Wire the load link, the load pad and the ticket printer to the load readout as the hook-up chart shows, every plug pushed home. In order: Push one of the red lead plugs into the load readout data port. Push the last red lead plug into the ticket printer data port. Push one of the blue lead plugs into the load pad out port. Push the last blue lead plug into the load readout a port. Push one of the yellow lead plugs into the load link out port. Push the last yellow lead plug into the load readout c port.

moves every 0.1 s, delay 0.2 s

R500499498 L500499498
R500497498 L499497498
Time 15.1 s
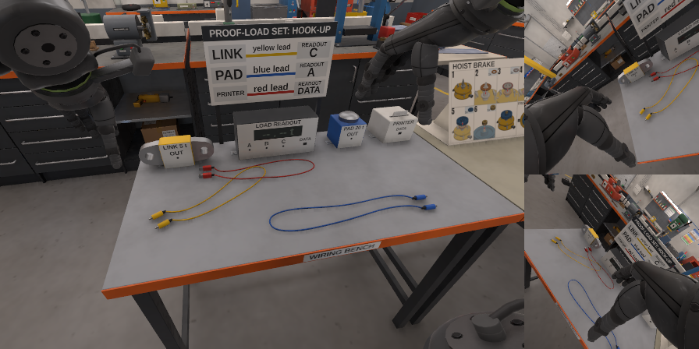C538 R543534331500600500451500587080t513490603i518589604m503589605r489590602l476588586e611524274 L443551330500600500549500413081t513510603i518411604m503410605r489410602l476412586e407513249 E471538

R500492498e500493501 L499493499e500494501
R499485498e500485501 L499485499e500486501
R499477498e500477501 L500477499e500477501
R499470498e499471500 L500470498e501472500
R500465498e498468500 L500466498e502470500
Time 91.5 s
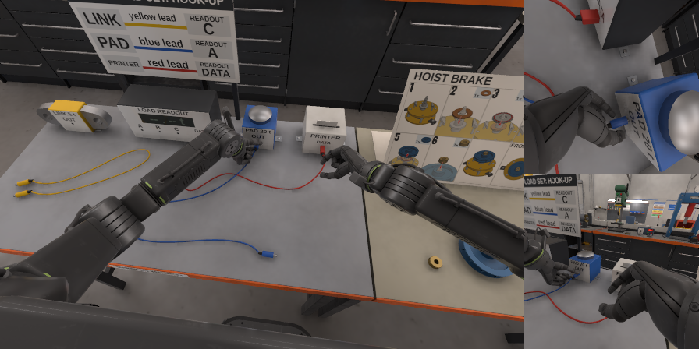C556 R537626339440577519510483598011t513522604i513556605m505536562r491534555l482532550e614589254 L494649376575544549556418488016t513480605i513441606m506464563r492466555l482467550e431607290 E507556

hold
Lt500496500i500503500
Lt500494500i500506500
hold
Lt500495500i500506500
Lt499495500i500506500
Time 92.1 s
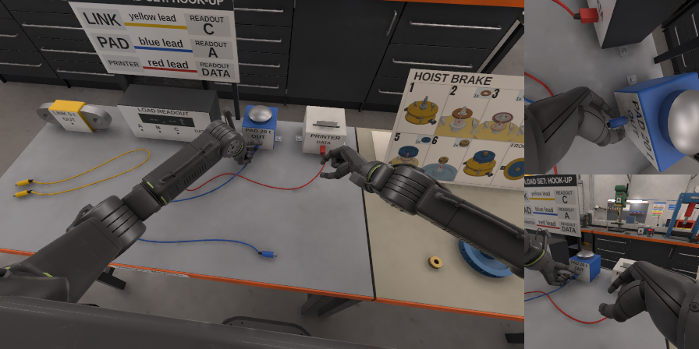C556 R537626338440577519510483598011t513522604i513556605m505536562r491534555l482532550e614589254 L494649376575544549556418488011t513477605i513443606m506464563r492466555l482467550e431607290 E507556

Lt499495500i500506500
Lt500498499i500502499
Lt501494498i501506498m500500499l500500499
Lt501490496i502511496m500500497r500500498l500500498
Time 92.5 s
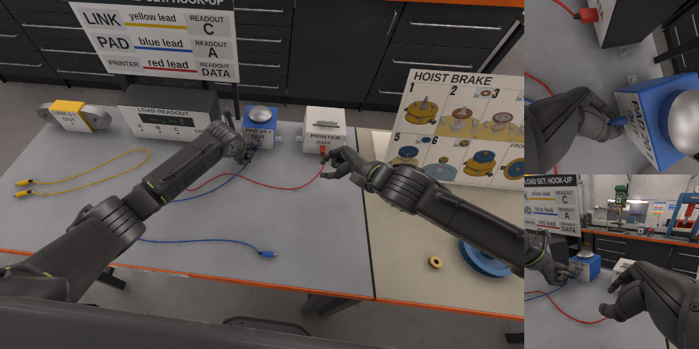C556 R537626339440577519510483598011t513522604i513556605m505536562r491534555l482532550e614589254 L494649376575544549556418488004t513472605i513449606m506463563r492466555l482467550e431607290 E507556

L499499499t501488496i502512496l501500498
Lm500500497r500500497l501500498
Lm500500497l501500498
Lr500500498l500500498
Lm500500497r500500498l500500498
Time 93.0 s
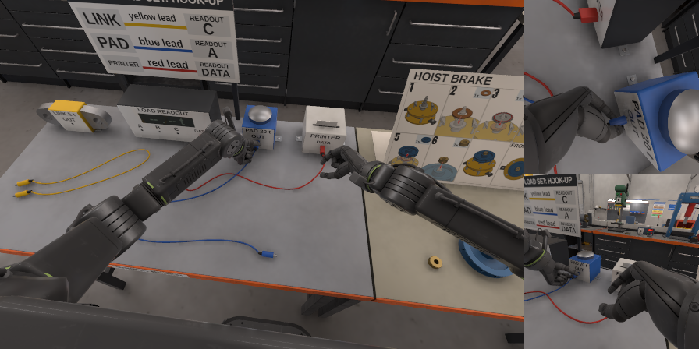C556 R537626338440577519510483598011t513522604i513556605m505536562r491534555l482532550e614589254 L494649376575544549556418488002t513471604i513450606m506463560r492466553l483467548e431607290 E507556

L499500499
Lm500500497r500500498l500500498
hold
L500499499500498500500m500500498r500500498l500499498
L500499499499496500500
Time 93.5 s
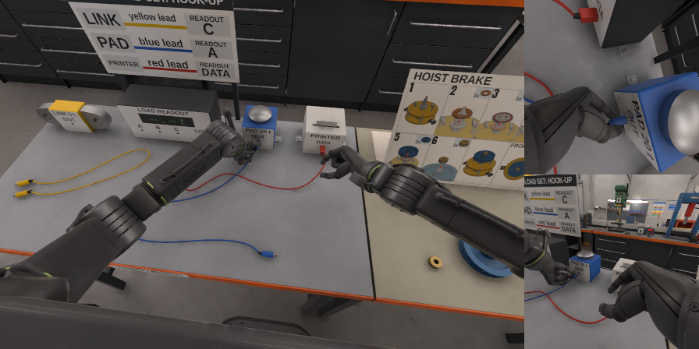C556 R537626338440577519510483598011t513522604i513556605m505536562r491534555l482532550e614589254 L494649376575544549556418488002t513471604i513450605m506463556r492466550l482467545e431607290 E507556

L501498499499494500500
L501498499499493500500m500499499r499499499l500499499
hold
hold
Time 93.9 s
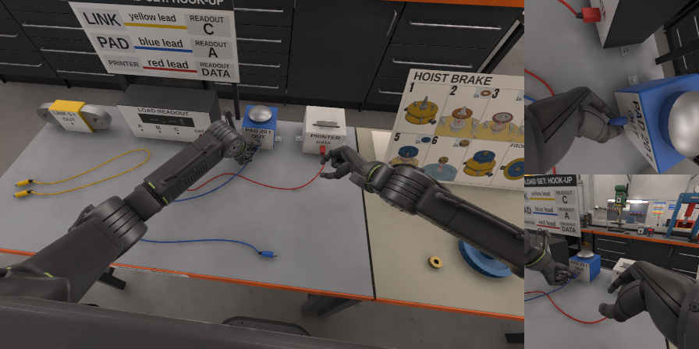C556 R537626339440577519510483598011t513522604i513556605m505536562r491534555l482532550e614589254 L494649376574545551557418490002t513471604i513450605m506463554r492466549l482466544e432607290 E507556

L500499499
Lt501493498i501508497r500499499
Lt501496499i501506498m500500501r500499500l500500501
Lm500501502r500499501l500501502
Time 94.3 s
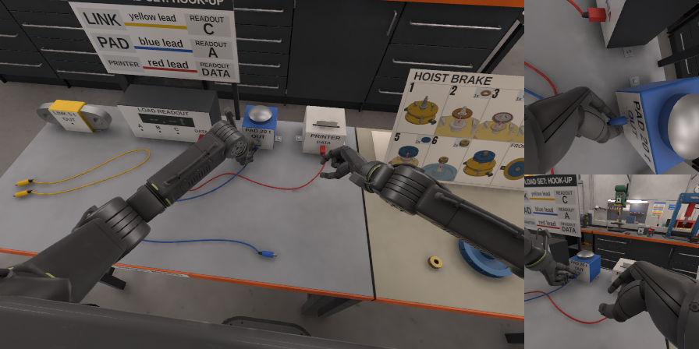C556 R537626339440577519510483598011t513522604i513556605m505536562r491534555l482532550e614589254 L494649376571545554557418493003t512471604i513450605m506462553r491465548l482465543e433607290 E507556

L500499500t501493498i501509497
L501499501t502492497m499500500
L501499503l500499499
L502499504t502491498i502510497r500500499
L501499504t502489497i502512496m500500499
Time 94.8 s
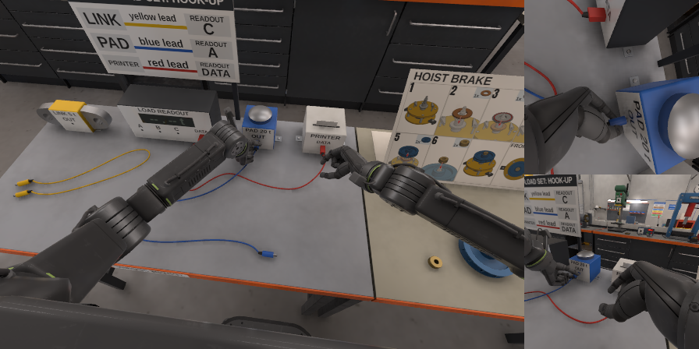C556 R537626339440577519510483598011t513522604i513556605m505536562r491534555l482532550e614589254 L494649376571545554557418493002t513471604i513450605m506463555r491464549l482466545e433607290 E507556

L501498504500500500500t501487496i502514495
Lt502486495i503516494r500499499
Lt503484494i503518493m500500499
Lt503483493i503519492
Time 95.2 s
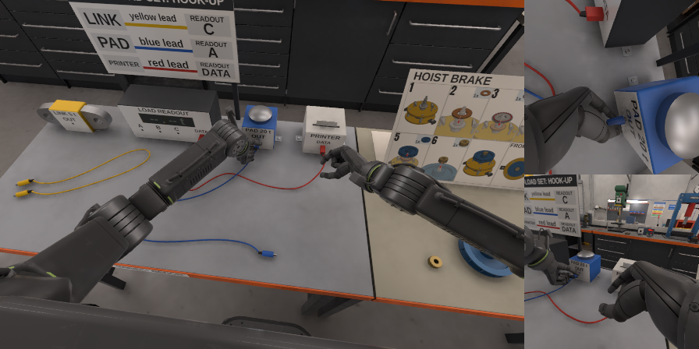C556 R537626339440577519510483598011t513522604i513556605m505536562r491534555l482532550e614589255 L495649377571545554557418494002t512470604i513450605m505462554r491464548l481465543e434607291 E507556

Ll501500499
hold
hold
L501499502t504483493i504521491
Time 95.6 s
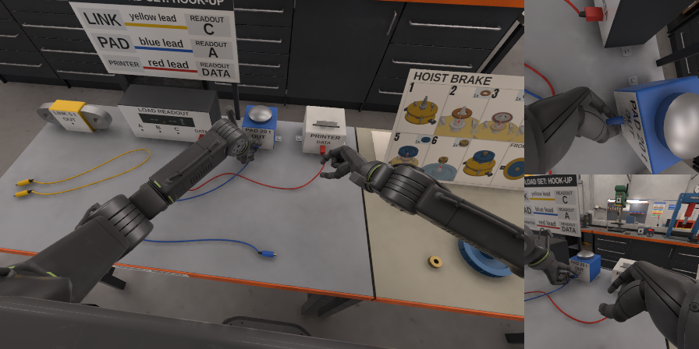C556 R537626339440577519510483598011t513522604i513556605m505536562r491534555l482532550e614589255 L495649377571546554557418494000t511469603i513449605m505462553r491464547l481465543e434607291 E507556

L501499503
L501499504
hold
L501498504
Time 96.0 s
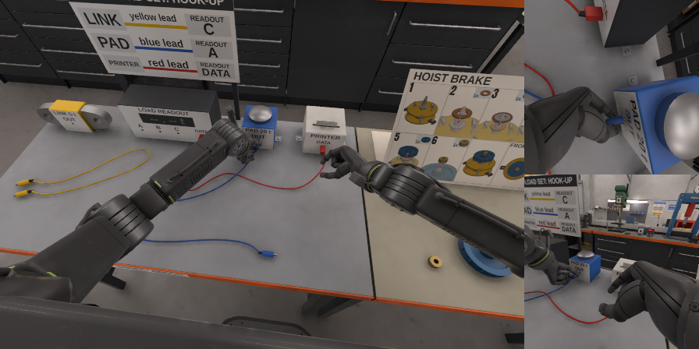C556 R537626339440577519510483598011t513522604i513556605m505536562r491534555l482532550e614589255 L495649378571546554557418494000t511468603i513449605m505462553r492464547l482465543e435607291 E507556

L501498504
hold
hold
L501498504
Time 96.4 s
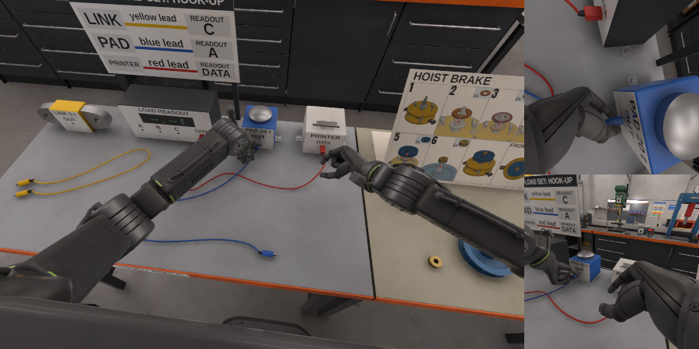C556 R537626339440577519510483598011t513522604i513556605m505536562r491534555l482532550e614589255 L495649378571546554557418494000t510468603i513449605m505462553r492464547l482465543e435607292 E507556

L501498505t505482493i504522491
L502497506
L501497506t506482493i504522490
Lt505484493
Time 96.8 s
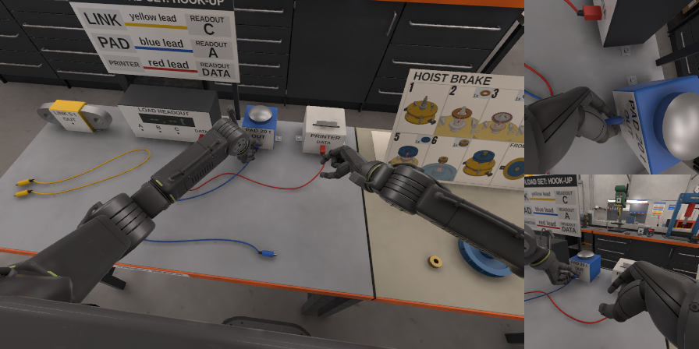C556 R537626339440577519510483598011t513522604i513556605m505536562r491534555l482532550e614589255 L495649378571546554557418494000t510467603i513450605m505463553r492464547l482465543e435607292 E507556

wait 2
L498497502t505487495i503518492m500500501l500500501
L498497501t504498499i501508497m500501504r500500502l501502502
Lt504510502i500495500m500501508r500503505l500502504
L497497500t503515502i499491500m500500506r500502507l501502506
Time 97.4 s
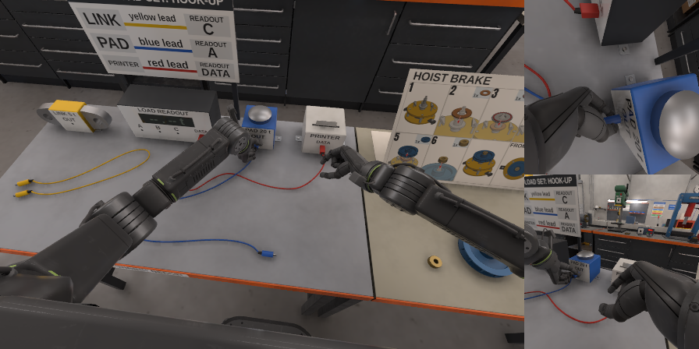C556 R537626339439577519510483598011t513522604i513556605m505536562r491534555l482532550e614589254 L496649379571546554557418494000t509465602i513451605m505463553r492464547l482465543e436606292 E507556

L493494496t502515502i499491500m500500503r500502507l500501505
L489492490t500508501i499493500m500500502r500500505l500500503
L485490486i500498500m500500502r500500503e480501494
L485490486r500500501
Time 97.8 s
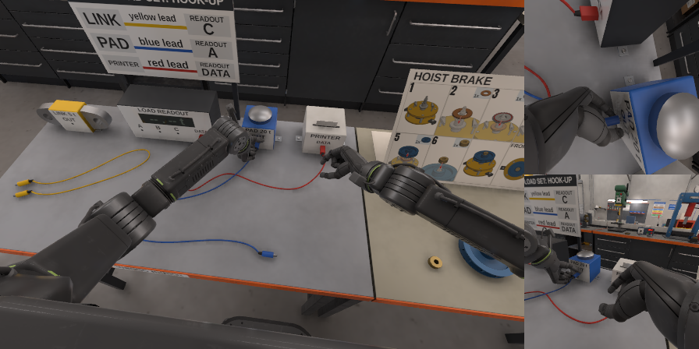C556 R537626339440577519510483598011t513522604i513556605m505536562r491534555l482532550e614589254 L495648378571545554557418494013t513478604i513443605m505463560r492466554l482468549e435606292 E507556

L488493489t500499500i500502500m500500502r500500499
L493496494m500500501
Li500501500
hold
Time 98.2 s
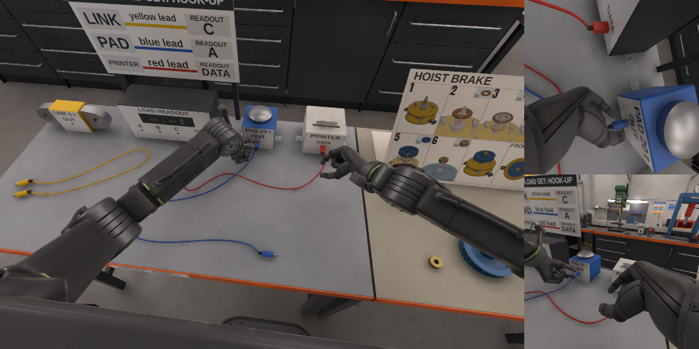C556 R537625339440577519510483598011t513522604i513556605m505536562r491534555l482532550e614589254 L491646375571545554557418493017t513481605i513440605m505464562r492466556l482467550e429607289 E507556

hold
L499500499500501500500
L499502499501503500500
L502506501502505500500
L505508503503506499500
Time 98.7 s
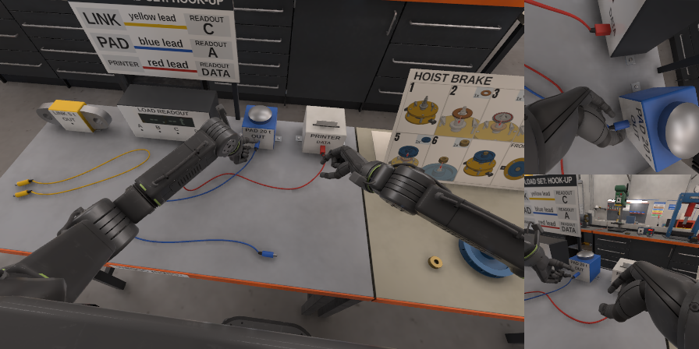C556 R537626339440577519510483598011t513522604i513556605m505536562r491534555l482532550e614589254 L490645374571545554557418493016t513480605i513441605m505464562r492466555l482467550e428607289 E507556

L509509504503505499500
L509508504
L507505503
hold
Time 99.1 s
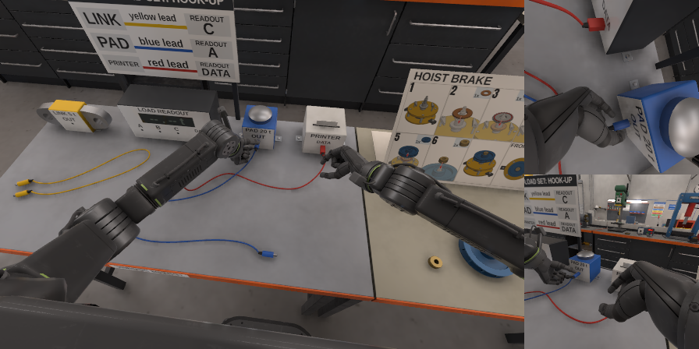C556 R537626339440577519510483598011t513522604i513556605m505536562r491534555l482532550e614589254 L492648375574544551556418488016t513480605i513441605m505464562r492466555l482467550e429607289 E507556

hold
hold
hold
Lt500494500i500505500
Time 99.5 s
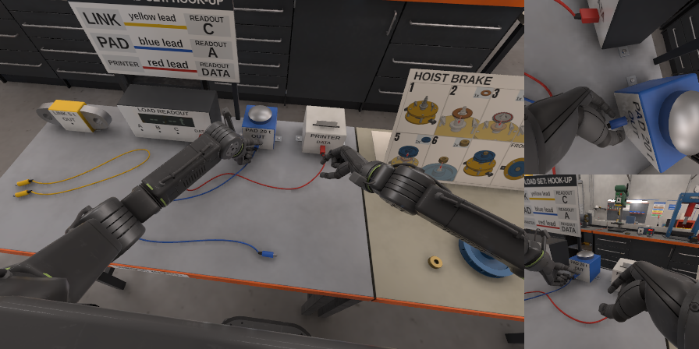C556 R537626339440577519510483598011t513522604i513556605m505536562r491534555l482532550e614589254 L494649376575543551556418487016t513480605i513441605m505464562r492466555l482467550e431607290 E507556

hold
Lt500494500i500505500
Lt500494500i500505500
Lt500494500i501505500
Lt500496500i501506500
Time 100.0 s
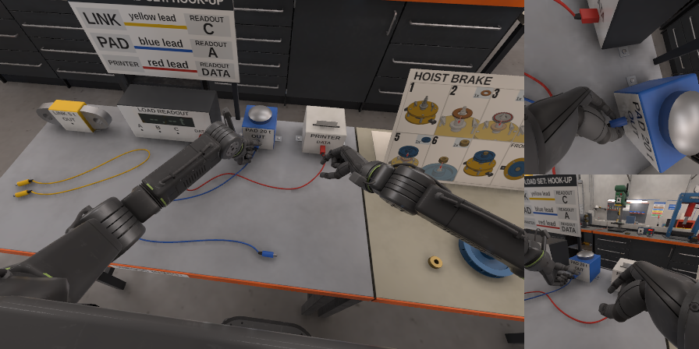C556 R537626339440577519510483598011t513522604i513556605m505536562r491534555l482532550e614589254 L494649376575543551556418487008t513475605i513445605m505464562r492466555l482467550e431607290 E507556

Lt500497499i500503500
Lt501493497i501506498
Lt501488496i501510496m500500498r500500498l500500498
Lt501486496i502511496m500500497l501500498
Lt501487496r500500497
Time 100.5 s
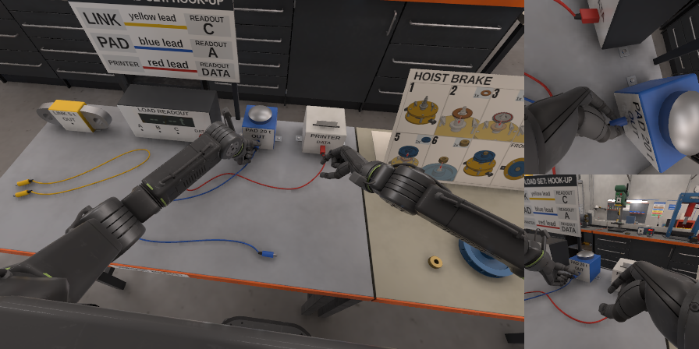C556 R537626339440577519510483598011t513522604i513556605m505536562r491534555l482532550e614589254 L494649376575543551556418487003t513472605i513450606m505464562r492466555l482467550e431607290 E507556

Lm500500497l501499498
Lr500500498
Lm500500497r500500498l500500498
L499499500
Lm500500497r500500498l500500498
L499499500499499500500
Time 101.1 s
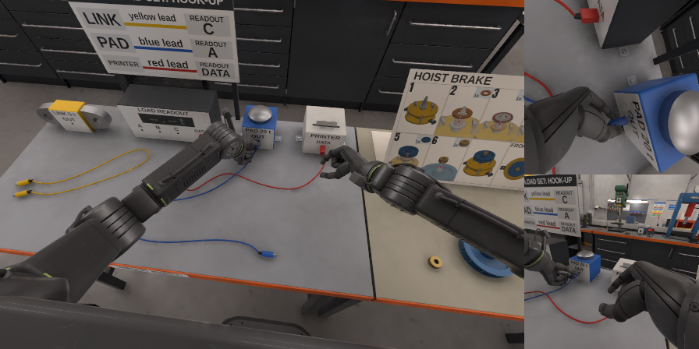C556 R537626339440577519510483598011t513522604i513556605m505536562r491534555l482532550e614589254 L494649376575543551556418487002t513471605i513450605m506463557r492466551l482467546e431607290 E507556

L500499499499497500500m500500498r500500498l500499498
L500499499498496500500
L501499499497495501500m500499498r500499498
L501498500497495501500
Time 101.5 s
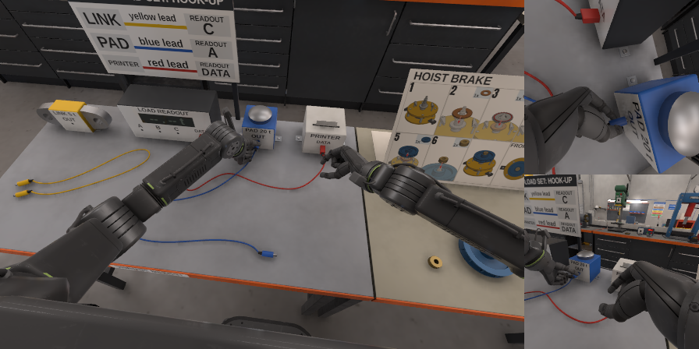C556 R537626339440577519510483598011t513522604i513556605m505536562r491534555l482532550e614589254 L494649376574544551556418489002t512471605i513450605m506463554r492466549l482466544e431607290 E507556

hold
hold
hold
Lt503489496r499499499l500499499
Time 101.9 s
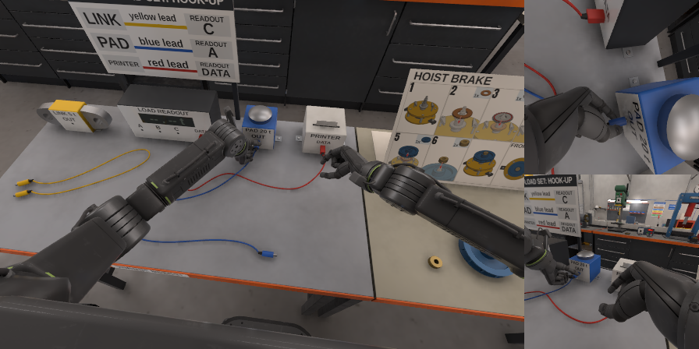C556 R537625339440577519510483598011t513522604i513556605m505536562r491534555l482532550e614589254 L494649376571546554557418494003t512471605i513449606m506462553r492466548l482466543e433607291 E507556

hold
Lt503487496i502514495l500499500
L500499501t504482493i503518492r500499500
L501499502t504481493i503519492
L502499503
L502499504
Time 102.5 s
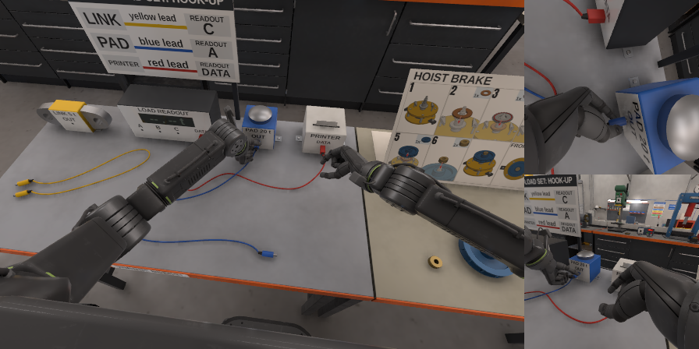C556 R537625339440577519510483598011t513522604i513556605m505536562r491534555l482532550e614589254 L494649376571546554557418494002t512470604i513450605m506462553r491465547l482465543e433607291 E507556

hold
L501499504
hold
hold
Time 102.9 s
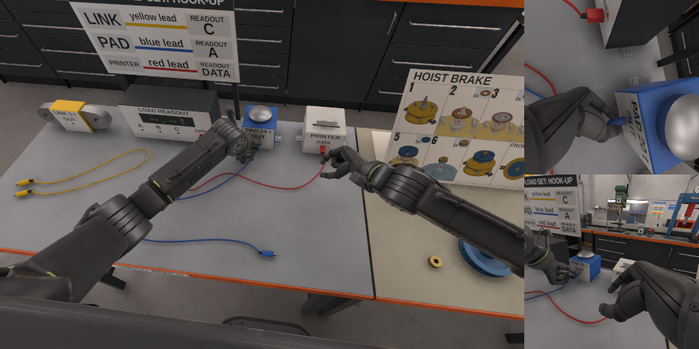C556 R537625339440577519510483598011t513522604i513556605m505536562r491534555l482532550e614589255 L494649377571546554558418494002t511470604i513450605m506462553r491464547l482465543e434607292 E507556

hold
hold
L501498503t506479492i504520491
L501498504i504521491
hold
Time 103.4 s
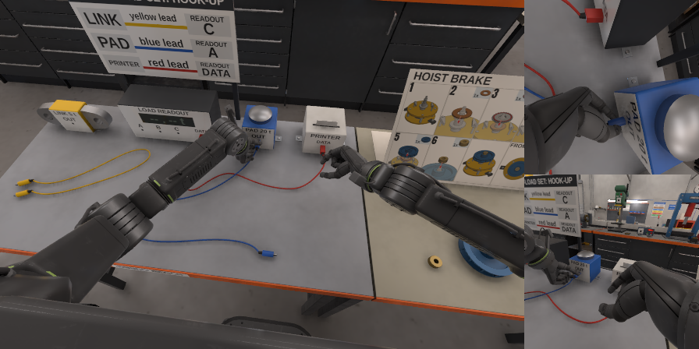C556 R537625339440577519510483598011t513522604i513556605m505536562r491534555l482532550e614589255 L494649378571546554558418494002t511470604i513450605m506462553r491464547l482465543e434607292 E507556

L501499505
hold
hold
hold
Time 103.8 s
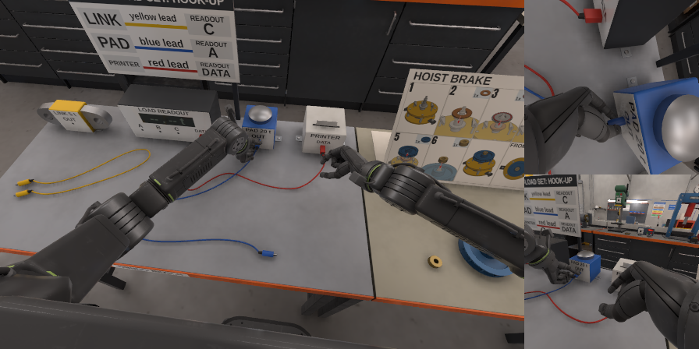C556 R537625339440577519510483598011t513522604i513556605m505536562r491534555l482532550e614589255 L495649378571546554558418494002t511470604i513449605m506462553r491464547l482465543e435606292 E507556

L502499504
hold
Lt507479491
hold
hold
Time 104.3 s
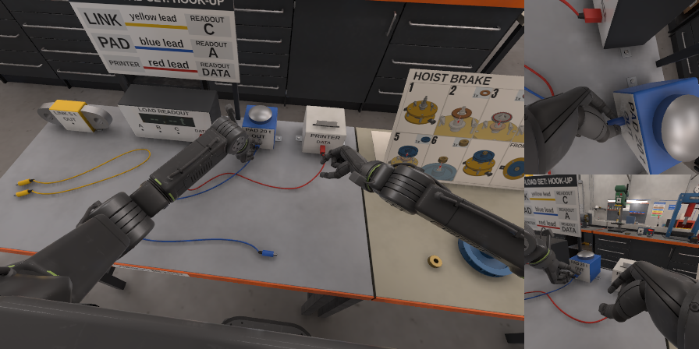C556 R537625339440577519510483598011t513522604i513556605m505536562r491534555l482532550e614589255 L495649379571546554558418495002t511470604i513449605m506462553r491464547l482465543e435606293 E507556

L501499501t507482493i503519492
L500499498t507484494i503517493
L499499496t507485495i503516494
L499500494t506486495i503515494
Lt505486495i502514495
Lt504487495
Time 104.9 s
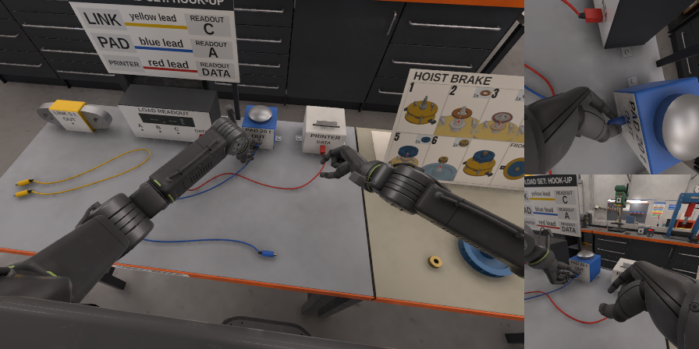C556 R537626339440577519510483598011t513522604i513556605m505536562r491534555l482532550e614589255 L495649377571546554558418494002t513470604i513449605m506462553r491464547l482465543e434607292 E507556

Lt503487496
Lt502487496i502513496
L499499497
Li502512496
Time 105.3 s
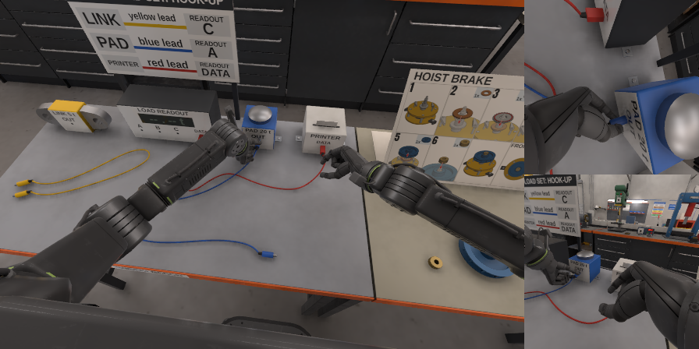C556 R537626338440577519510483598011t513522604i513556605m505536562r491534555l482532550e614589254 L494649376571546554557418494003t515471605i513450605m506462553r491464547l482465543e434607290 E507556

Lt501493498i501506498
L499499499t500501500i500500499
Li500499500
Lt500502500i500499500
L498499498t500502500i500498500
L497499498t500503500i499498500
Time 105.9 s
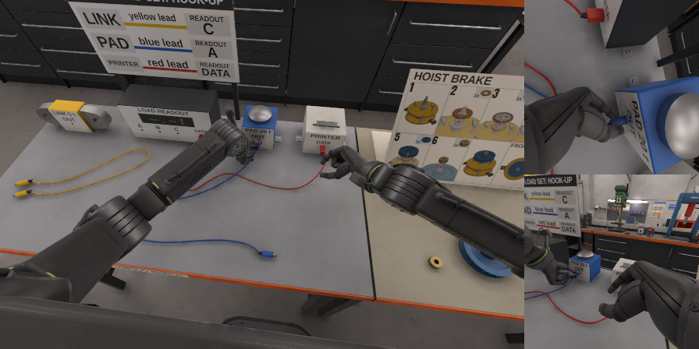C556 R537625338440577519510483598011t513522604i513556605m505536562r491534555l482532550e614589254 L494649376571546554557418494005t515473605i513448606m506462553r491464547l482465543e434607290 E507556

L494497496t499505500i499496500m500501504r500500501l500502502
L490494492i500498500r500502505l500501502
L487491489501501500500t498502500m500502504r500501504l500502505e482499496
L485488488501503501500m500500505l500500503
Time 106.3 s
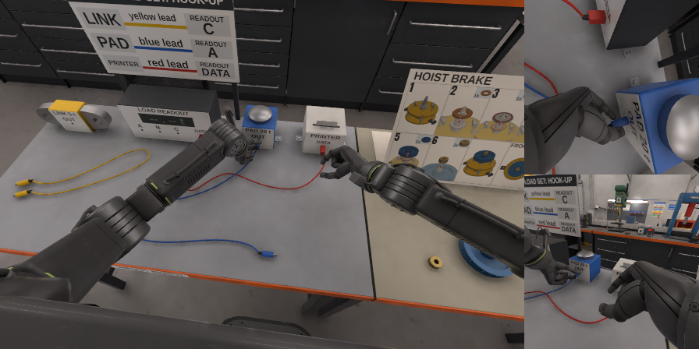C556 R537626338440577519510483598011t513522604i513556605m505536562r491534555l482532550e614589254 L493648376571546554557418494010t514477605i512444606m506463555r491464548l482466544e433607290 E507556

L485486487502507503500r500500502l500500502
L486485485504512506500m500499504l501500501
L487484483506517508500r500500502l501500501
L489483480507519510500r500500502l500500501
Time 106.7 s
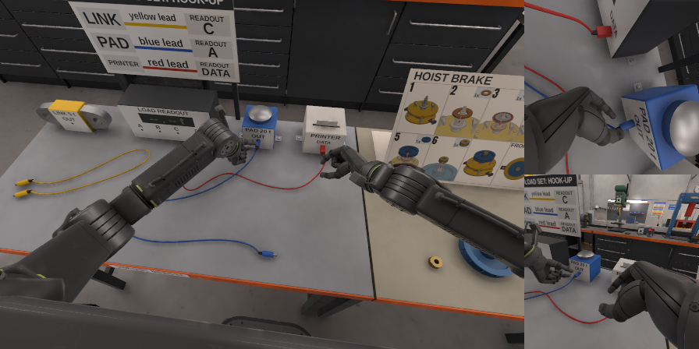C556 R537625339439577519510483598011t513522604i513556605m505536562r491534555l482532550e614589254 L489644372572546551559420491012t513478605i513444606m506464560r492465552l481466547e427607288 E507556

L491483477507521511500l500500501
L493483474508521511500l500500501
L495484472508522510500r500501501
L497484469509522510500
